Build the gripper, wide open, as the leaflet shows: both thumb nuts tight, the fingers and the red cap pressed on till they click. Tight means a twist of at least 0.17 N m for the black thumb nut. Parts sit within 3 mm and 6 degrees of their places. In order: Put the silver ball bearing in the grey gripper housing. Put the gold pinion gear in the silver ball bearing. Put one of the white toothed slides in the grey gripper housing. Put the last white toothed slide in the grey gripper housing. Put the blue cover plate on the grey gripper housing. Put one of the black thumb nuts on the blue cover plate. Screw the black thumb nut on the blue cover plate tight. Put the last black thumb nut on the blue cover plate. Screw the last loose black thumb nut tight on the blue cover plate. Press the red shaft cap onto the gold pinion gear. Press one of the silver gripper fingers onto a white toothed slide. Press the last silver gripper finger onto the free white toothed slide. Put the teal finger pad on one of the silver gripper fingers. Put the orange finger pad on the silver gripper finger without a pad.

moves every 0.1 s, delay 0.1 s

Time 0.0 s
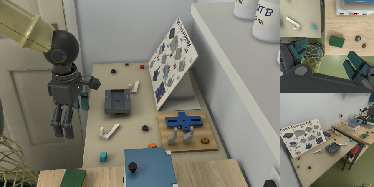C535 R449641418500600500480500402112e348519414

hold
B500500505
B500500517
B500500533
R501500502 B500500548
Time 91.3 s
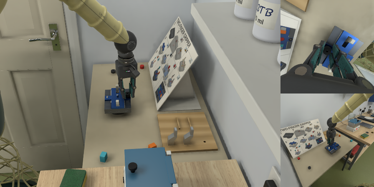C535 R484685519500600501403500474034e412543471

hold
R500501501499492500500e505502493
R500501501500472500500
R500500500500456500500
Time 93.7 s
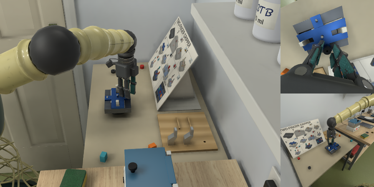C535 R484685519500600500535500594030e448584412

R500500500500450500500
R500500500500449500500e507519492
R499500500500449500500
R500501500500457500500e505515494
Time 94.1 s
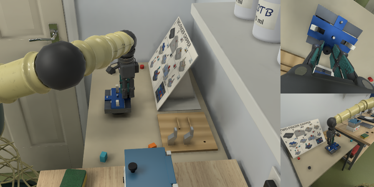C535 R484685519500600500459500591030e451592409

R500500500500478500500
R500500501500494500500
hold
R499500500500500500470
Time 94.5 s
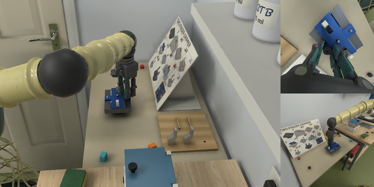C535 R484685519500600500441500581030e451594408

hold
hold
hold
R499499501500509500500
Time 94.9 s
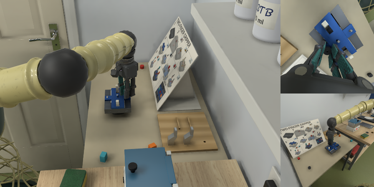C535 R484685519500600500441500581020e451594408

R499499501500529500500e497491505
R499499501500545500500
R500499500500551500500e495484508
R500499500500552500500
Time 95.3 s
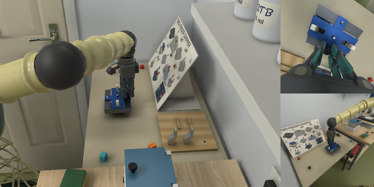C535 R484685519500600500487500599020e450590409

R500499500500551500500e493482509
R500499500500551500500
R500499500500552500500e492481510
R499499500500552500500
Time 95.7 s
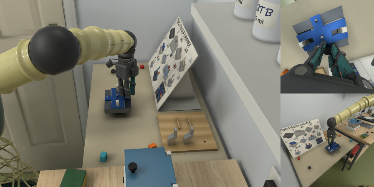C535 R484685519500600500569500573020e446581414

R499499500500552500500e491479513
R499499500499551500500
R499499500499551500500e489478517
R499499500500552501500
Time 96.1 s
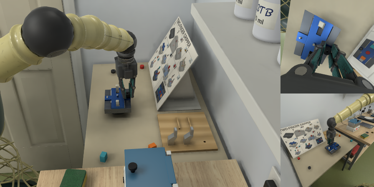C535 R484685519501600500600499502020e442571421

R499499500500552501500
R499499500499552500500e485477522
R499499500499551500500
R499499499499551500500
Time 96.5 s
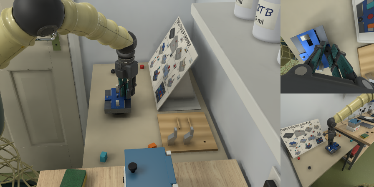C535 R484685519500600501578500437020e438564427

R499499499499552500500e483477528
R499498500499552501500
R499499500499552501500
R498499500499551500500e479481534
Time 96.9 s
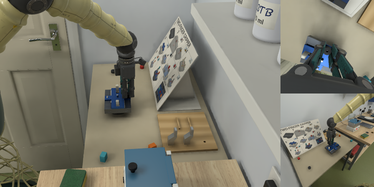C535 R484685519500600501510501400020e430555439

R498499500499551500500
R498499500499551500500
R498499500499552500500e478486537
R498499500499552500500
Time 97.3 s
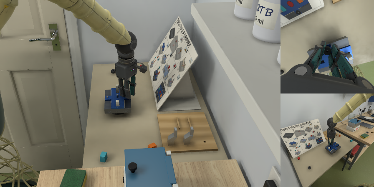C535 R484685519500600501436501423020e421547454

R499498500499551500500
R499498500499543500500e482494533
R499498500499523500500
R499498500499506500500
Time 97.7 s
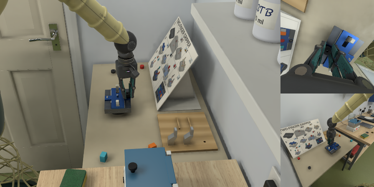C535 R484685519500600501402500482020e413543470

hold
hold
R499498500500500500515
R499498500500500501510
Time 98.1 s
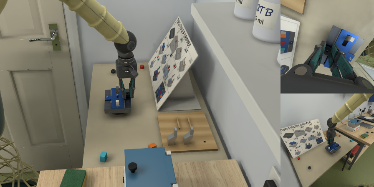C535 R484685519500600500401500483021e412543470

hold
hold
R500501500500492500500
R500500500500472500500
